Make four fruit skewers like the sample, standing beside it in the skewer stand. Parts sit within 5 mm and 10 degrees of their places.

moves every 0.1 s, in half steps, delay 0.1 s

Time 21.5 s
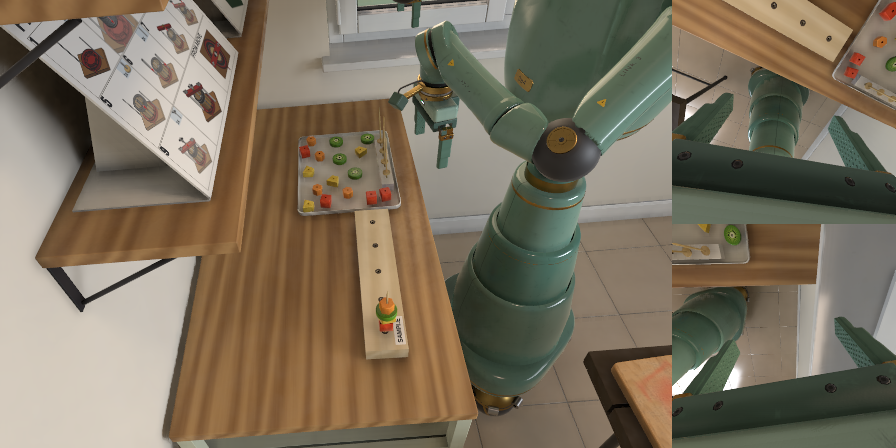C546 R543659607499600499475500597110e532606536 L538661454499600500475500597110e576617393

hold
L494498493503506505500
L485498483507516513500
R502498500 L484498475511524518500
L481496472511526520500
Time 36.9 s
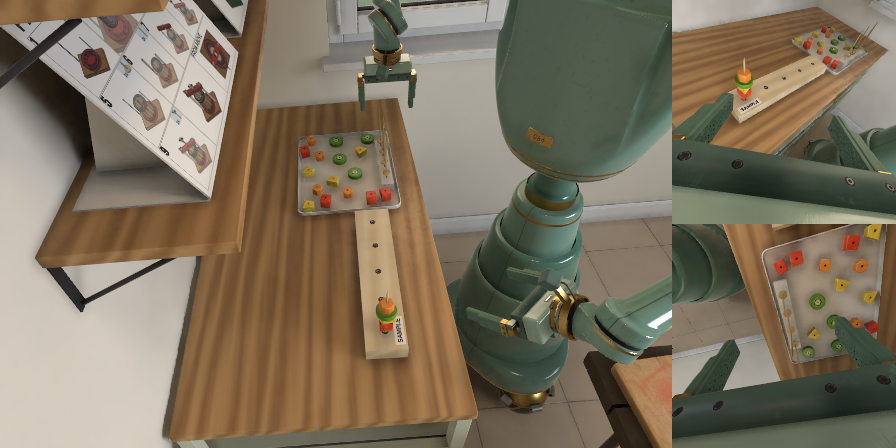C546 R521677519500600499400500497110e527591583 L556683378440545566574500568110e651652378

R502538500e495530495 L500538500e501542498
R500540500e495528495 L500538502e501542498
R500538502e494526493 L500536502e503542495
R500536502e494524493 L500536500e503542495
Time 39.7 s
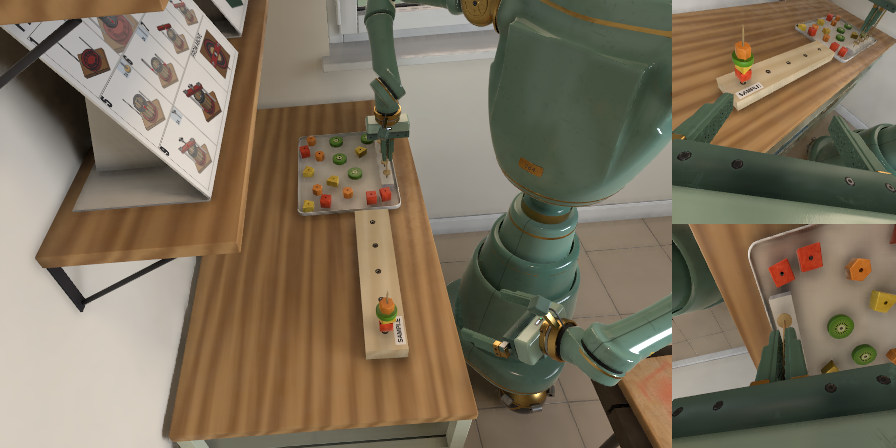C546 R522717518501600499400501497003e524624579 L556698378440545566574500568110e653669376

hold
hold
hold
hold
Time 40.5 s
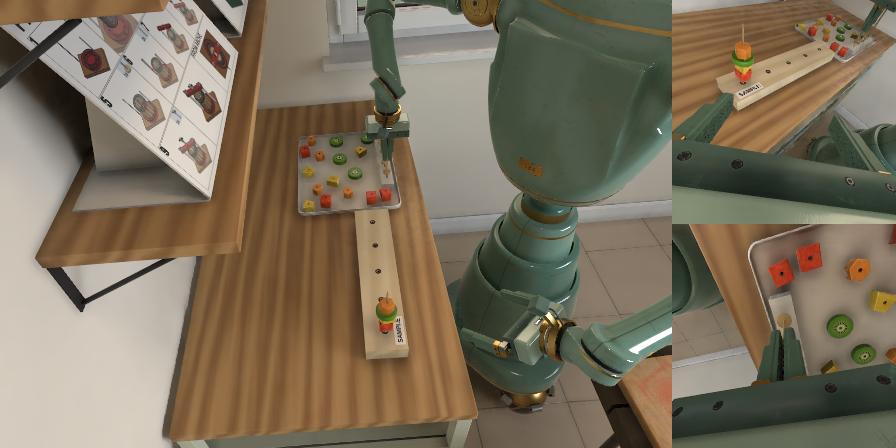C546 R522716518501600499400501497003e523622579 L556699378440545566574500568110e653669376

R501448498
R499446496
R495448489
R489458464
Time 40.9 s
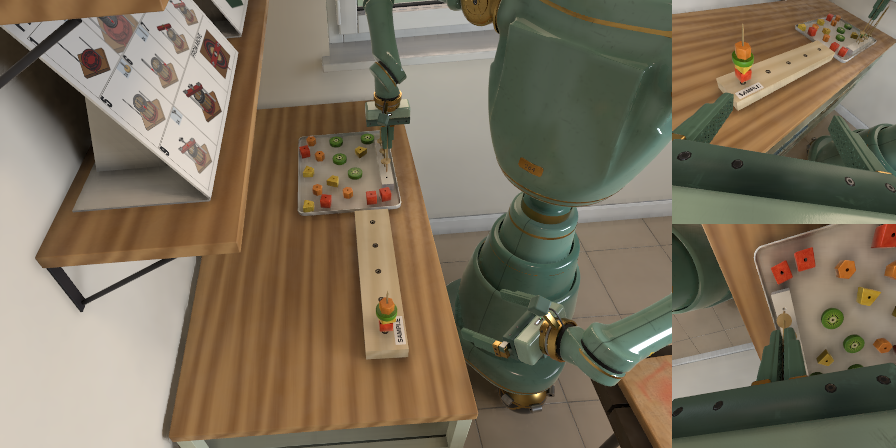C546 R522705517501600499400501497003e523613580 L556698378440545566574500568110e653669376

R482472436
R480486420
R481496414
R480498410
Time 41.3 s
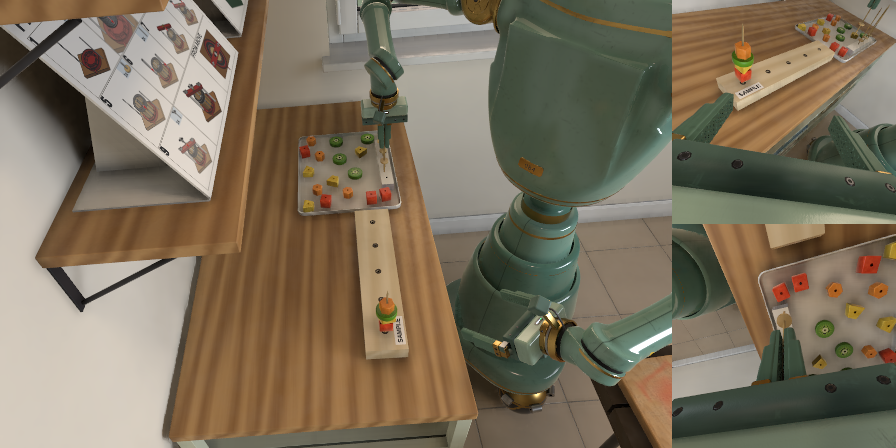C546 R519699506502600499400502497003e521627576 L556698378440545566574500568110e653669376

R480500410
R482500412
R484500411
R486500411
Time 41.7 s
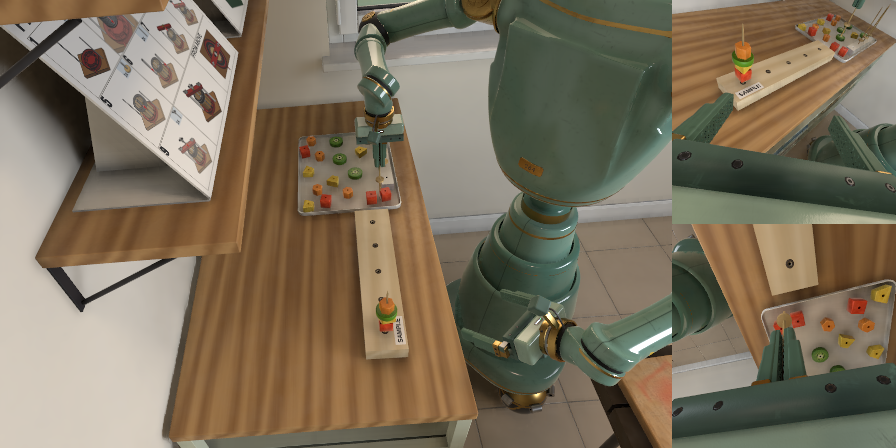C546 R514698487502600500400502497003e516647559 L556699378440545566574500568110e653669376

R486502411
R490502410499500502500
R496500410
R498500410e498520410
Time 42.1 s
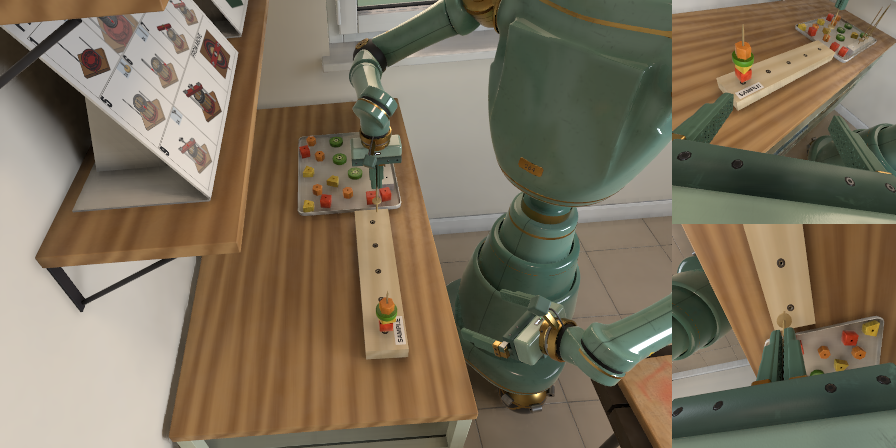C546 R511699467501600500400501497003e512654539 L556699378440545566574500568110e653669376

R498500410
R498500408
R498502408
R499504412
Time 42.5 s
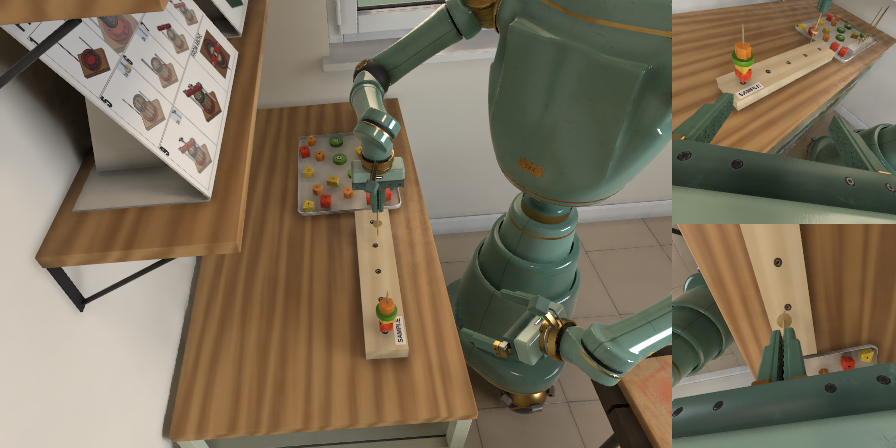C546 R511699447501600500400501497003e512656518 L556698378440545566574500568110e653669376

R501504411e524506414
R501504411
R499506412
R497510420
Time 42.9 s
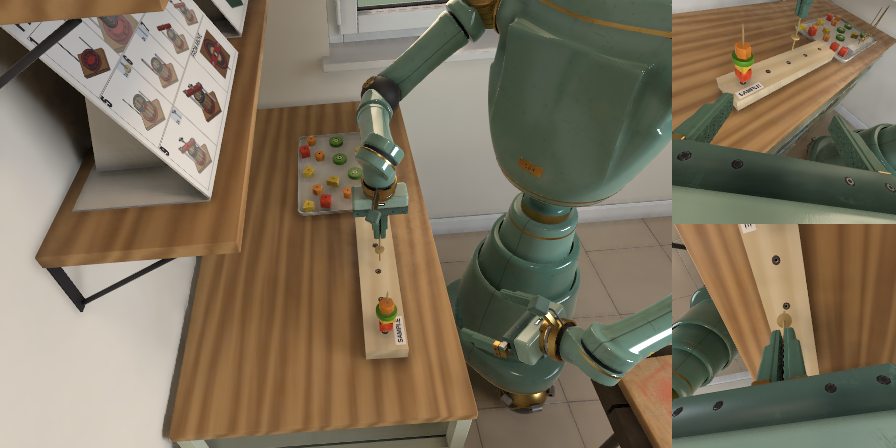C546 R511700427501600500400501497003e517656498 L556699378440545566574500568110e653670376

R498518435
R499522453
R501524469
R501516485
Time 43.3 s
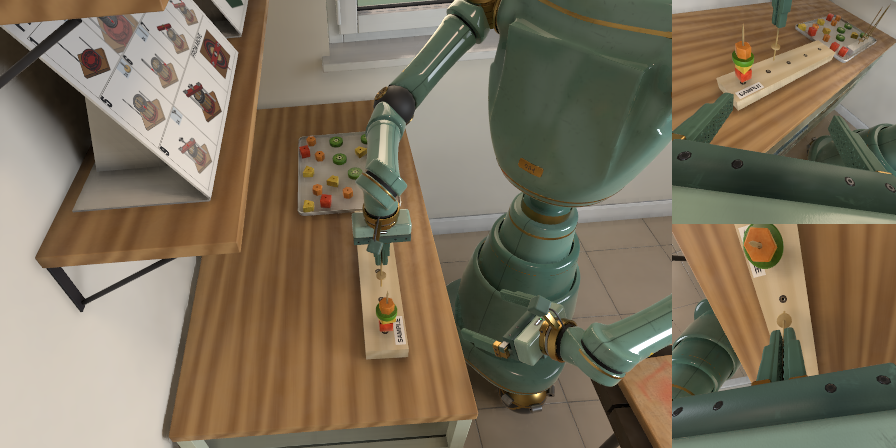C546 R511703413501600500400501497003e523654484 L556699378440545566574500568110e653670376

R499508496
hold
hold
hold
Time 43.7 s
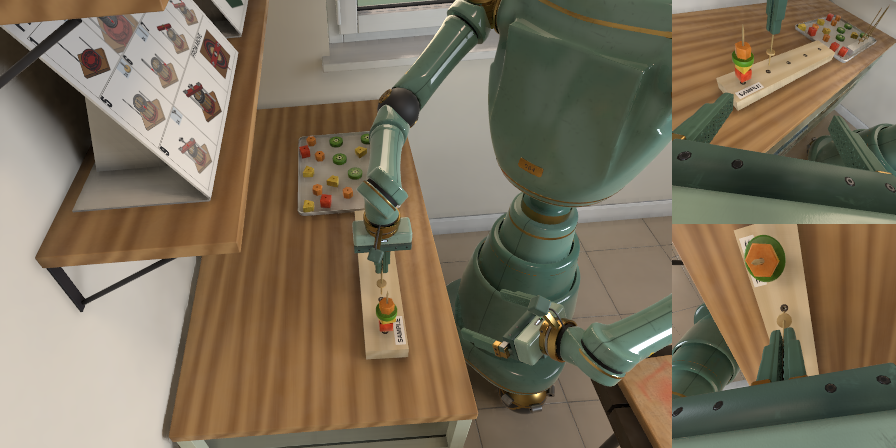C546 R511705411500600499400500497003e524654482 L556698378440545566574500568110e653670376

R500504502
R500508502
R500510502
R500512502
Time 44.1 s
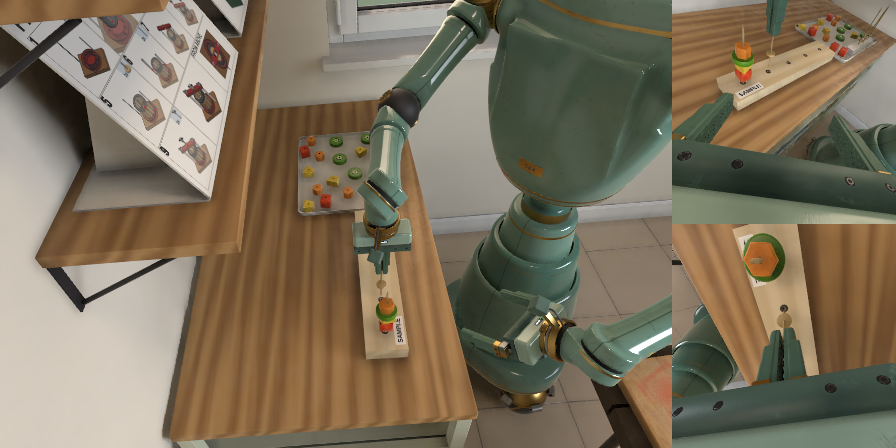C546 R511706411501600499400501497003e525654482 L556699378440545566574500568110e653670376

R500512502
R500510502
R500506500
R500504500
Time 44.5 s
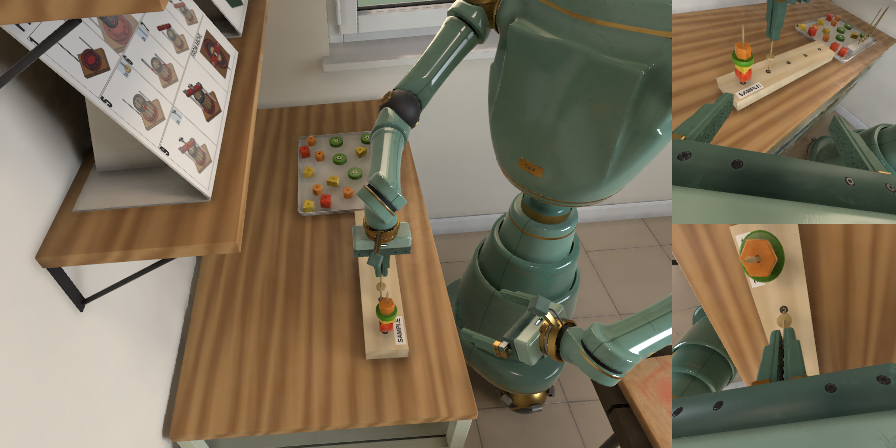C546 R511709411501600499400501497003e525655482 L556699378440545566574500568110e653670376

R500504500
R500506502
R500506500
R500506500
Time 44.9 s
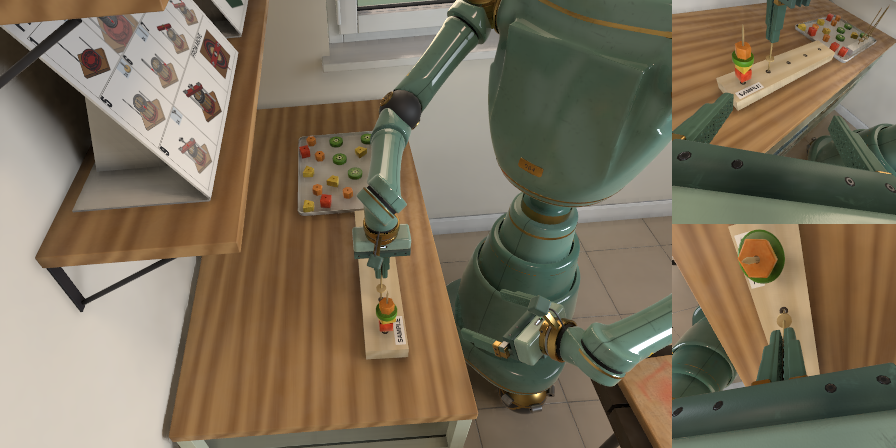C546 R511710411501600499400501497003e525655482 L556699378440545566574500568110e653670376

R500506500
R500506500
R500506500
R500504502
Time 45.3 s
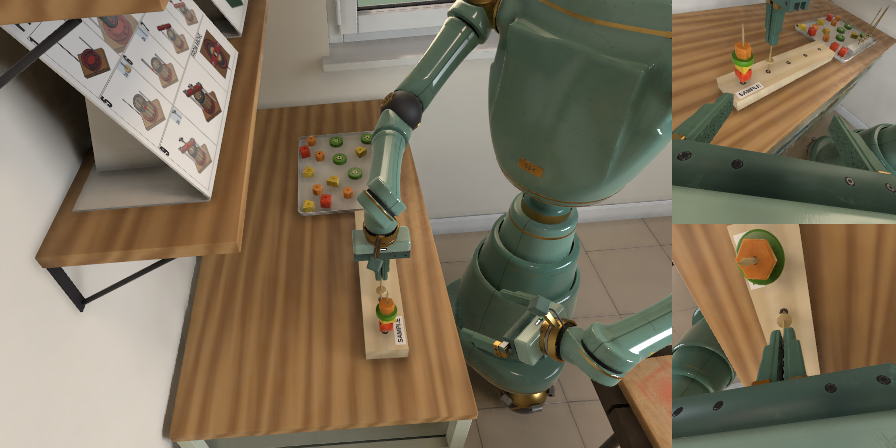C546 R511712411501600499400501497003e526655482 L556699378440545566574500568110e653670376

R500504502
R500506502
R500506500
R500506500
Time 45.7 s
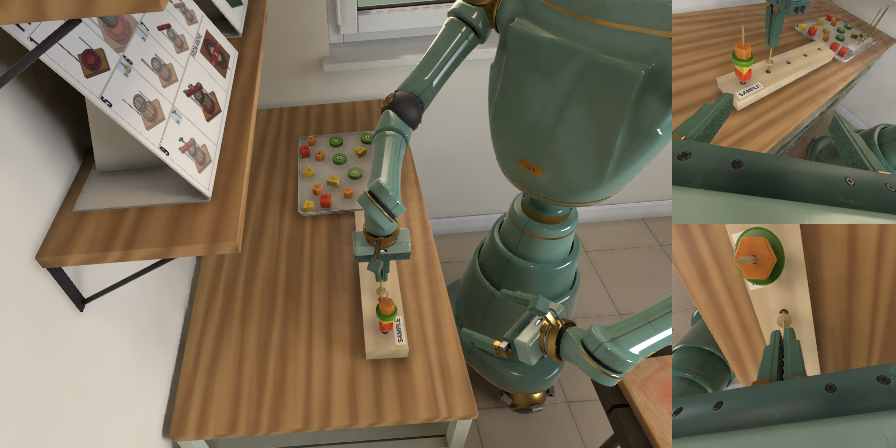C546 R511713411501600499400501497003e526656482 L556699378440545566574500568110e653670376

R500506502
R499506502
R498506500
R500506500
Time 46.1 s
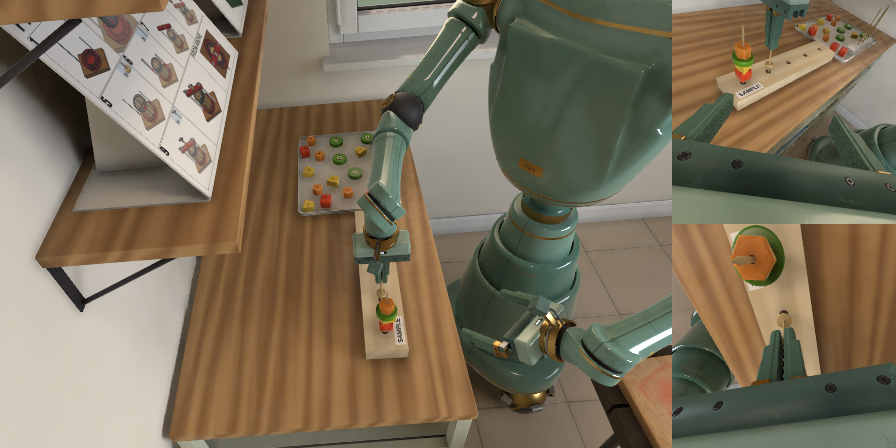C546 R511714411501600499400501497003e527656482 L556698378440545566574500568110e653670376

R500506500
R499506502
R499506502
R499506502
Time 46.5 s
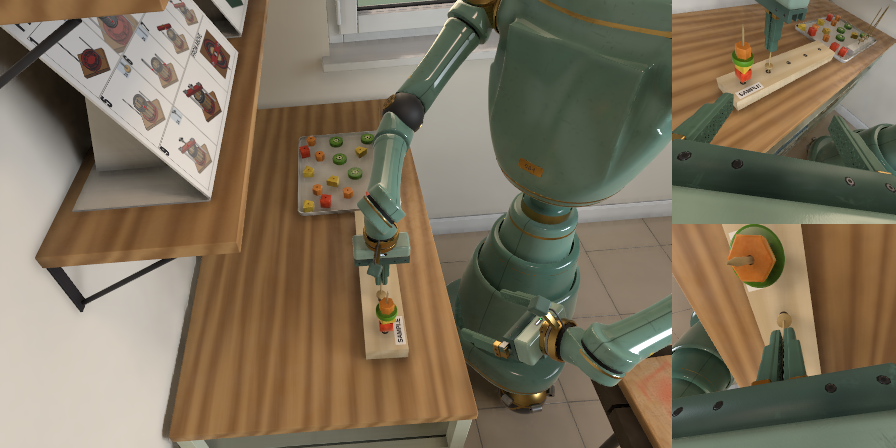C546 R511716411501600499400501497003e527656481 L556699378440545566574500568110e653670376

R500506500
R498506500
R500500500
hold
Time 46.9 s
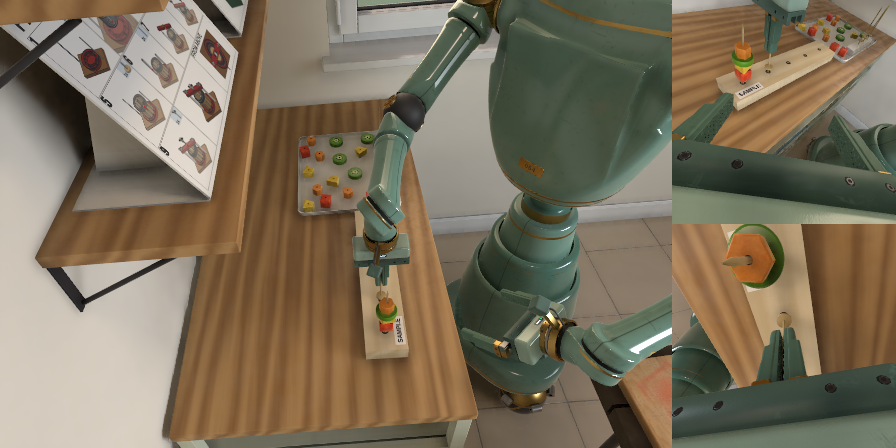C546 R511716411501600499400501497003e527656481 L556698378440545566574500568110e653670376

hold
hold
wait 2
R500500500500500500529
hold
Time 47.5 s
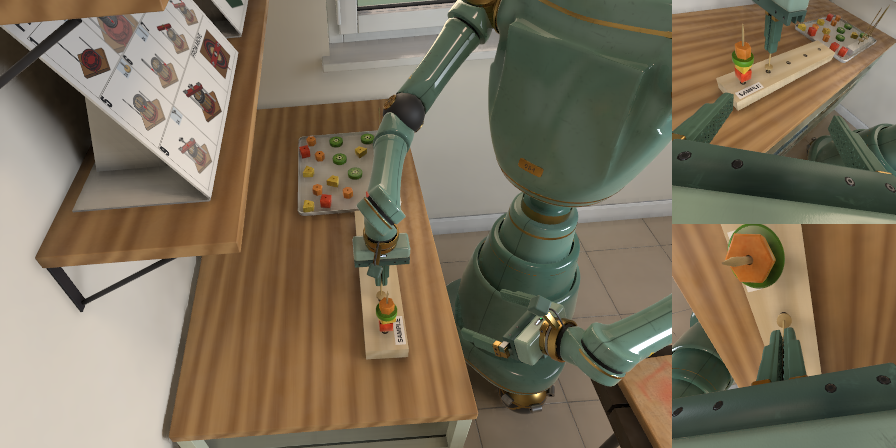C546 R511716411501600499400501497003e527657481 L556698378440545566574500568110e653670376

hold
hold
R500496502
R501488514
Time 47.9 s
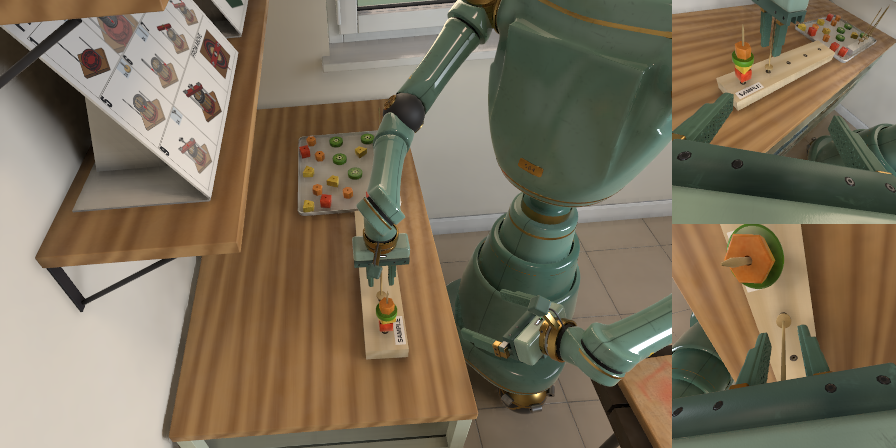C546 R511716411501600499400501497032e527657481 L556699378440545566574500568110e653670376

R501478529
R499468546
R498462560
R500470576
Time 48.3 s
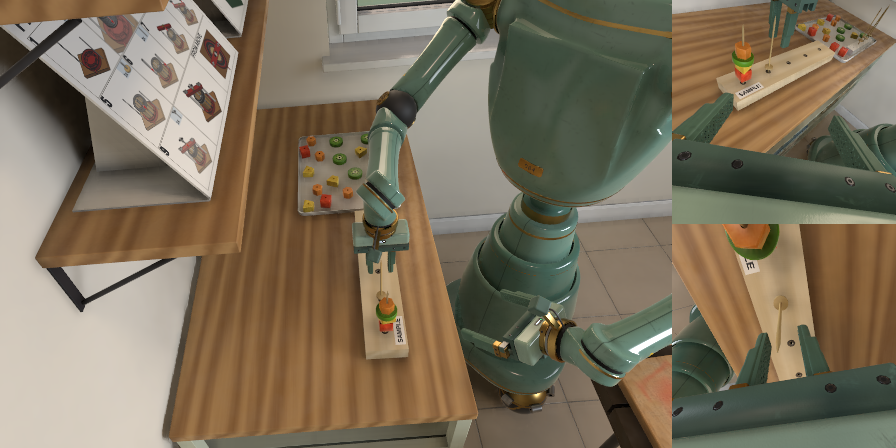C546 R510711418500600499400500497032e524658488 L556699378440545566574500568110e653670376

R503482588
R507492595
R509498597
R511500596
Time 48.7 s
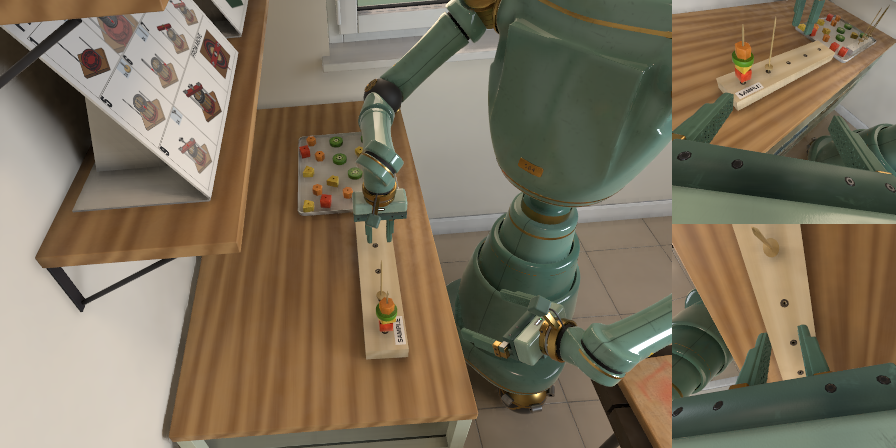C546 R511708437500600498400500497032e518661506 L556698378440545566574500568110e653670376

R514500598
R514502599
R514502598
R514504598
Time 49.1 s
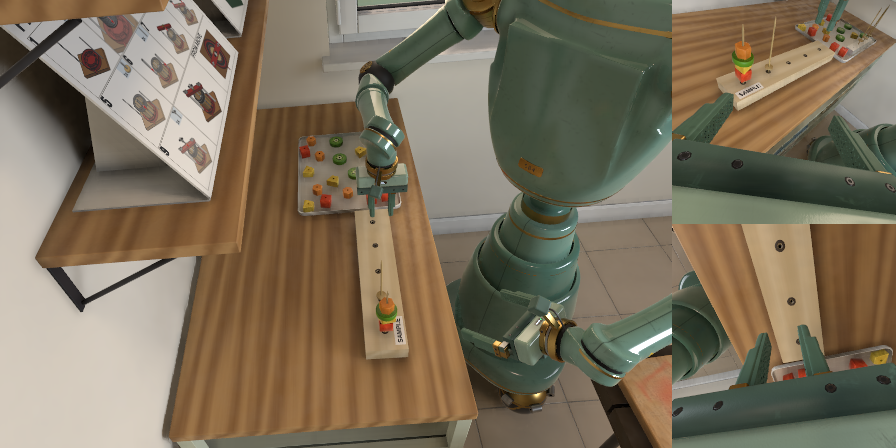C546 R514708457500600499400500497032e515661527 L556698378440545566574500568110e653670376

R516504599e514484598
R514502599
R512500598
R511500596
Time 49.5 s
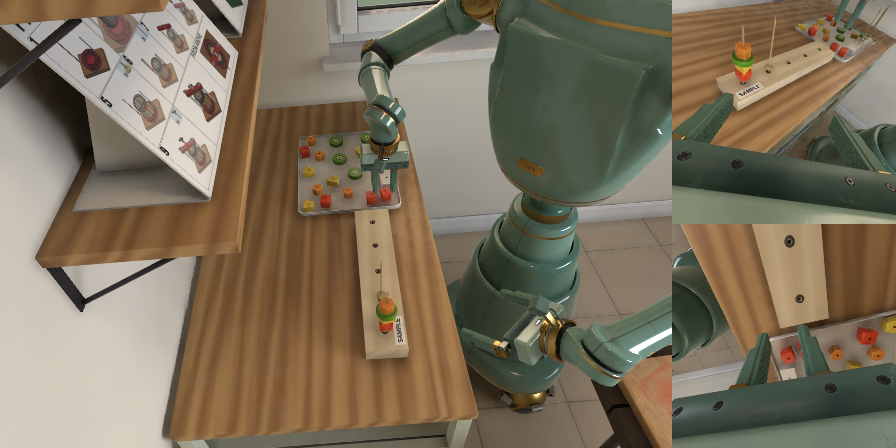C546 R517708478500600499400500497032e517657549 L556698378440545566574500568110e653669376

R511500596
R511498596
R511498596
R513500594
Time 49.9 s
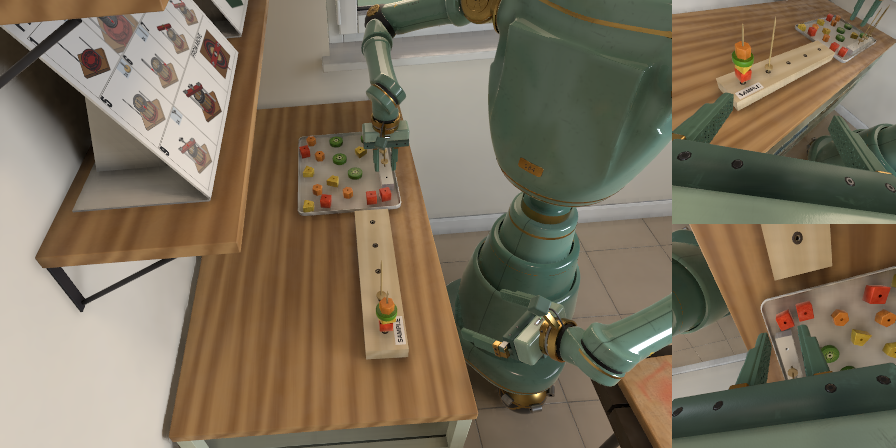C546 R519708499501600499400501497032e521644569 L556698378440545566574500568110e653669376

R512502592
R509508586
R504516575500500500500
R501524562
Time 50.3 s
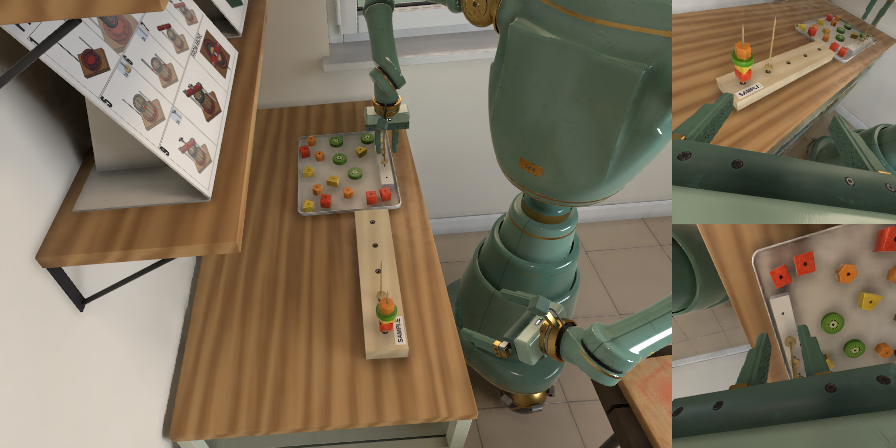C546 R521710518500600499400500497032e523619580 L556698378440545566574500568110e653669376

R500530551
R500528543
R501524537
R501516522
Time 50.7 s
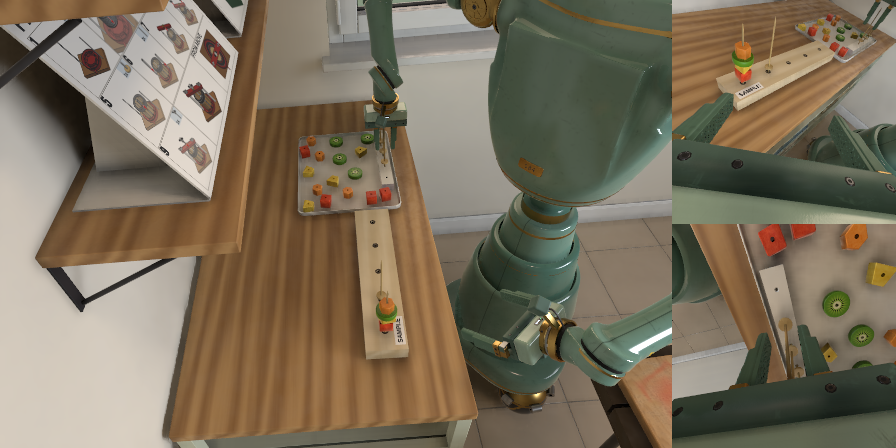C546 R521716529500600499400500497032e523610580 L556698378440545566574500568110e653669376

hold
hold
R500498500500500500468
hold
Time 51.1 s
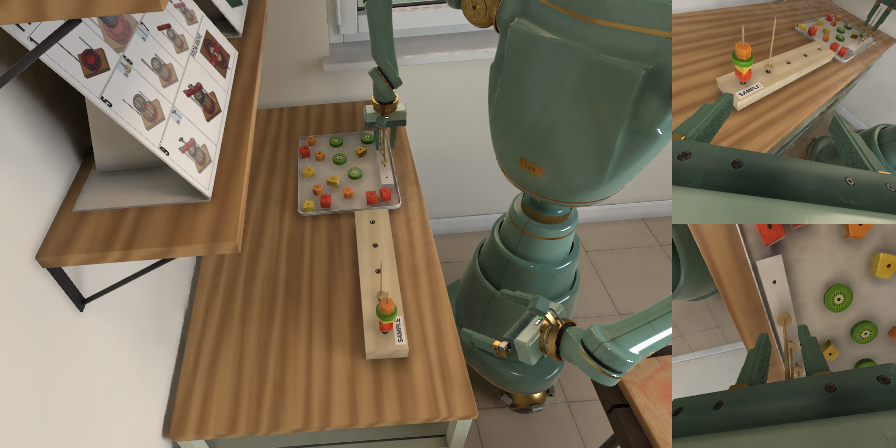C546 R521717531501600499400500497032e523609580 L556698378440545566574500568110e653669376

hold
hold
hold
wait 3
R500482498
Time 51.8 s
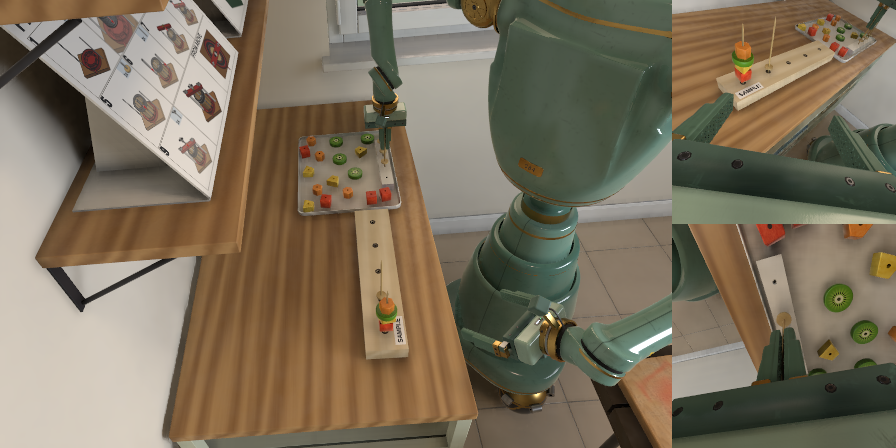C546 R521717531501600499400501497003e523609580 L556698378440545566574500568110e653669376

R500462498
R501450498
R501446496
R498446482
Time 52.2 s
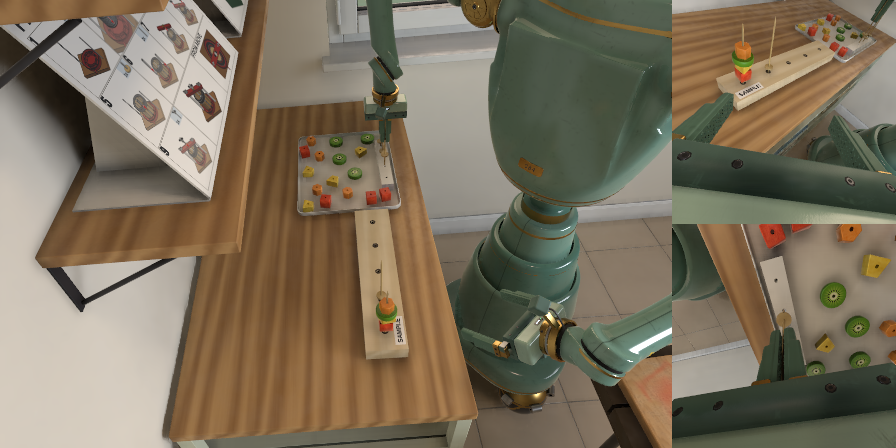C546 R521709530500600499400500497003e524602579 L556698378440545566574500568110e653669376

R495452464
R492474436
R491494414
R487502404
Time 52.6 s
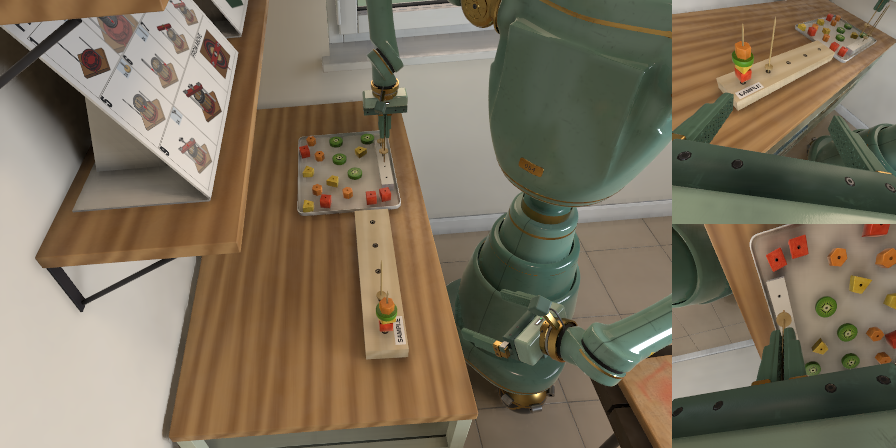C546 R520701520501600499400501497003e523600578 L556699378440545566574500568110e653669376

R485502405
R485502405
R486502402
R488502402
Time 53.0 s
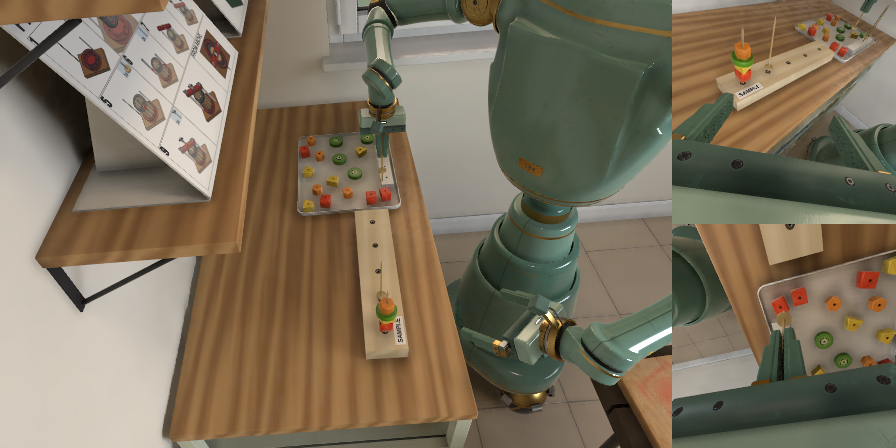C546 R517702500501600499400501497003e524639574 L556698378440545566574500568110e653669376

R489502404
R489500406
R489500406
R489500404
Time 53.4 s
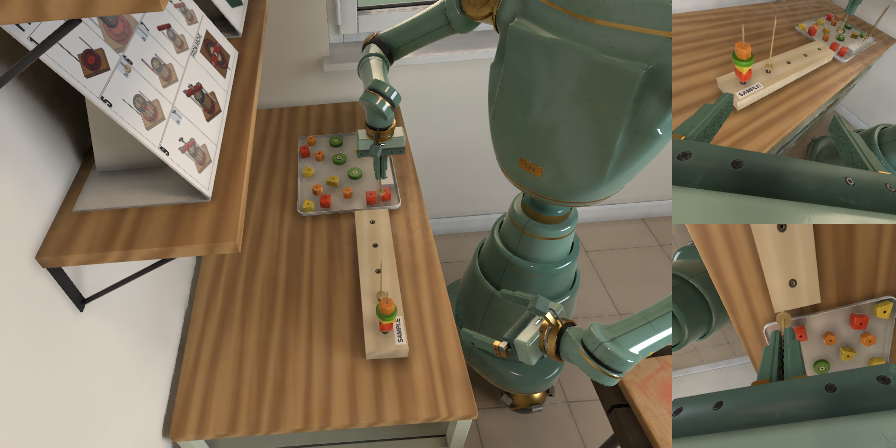C546 R514702479501600500400501497003e518655553 L556698378440545566574500568110e653669376

R489498404
R491496403
R491498405
R492500407e506512406
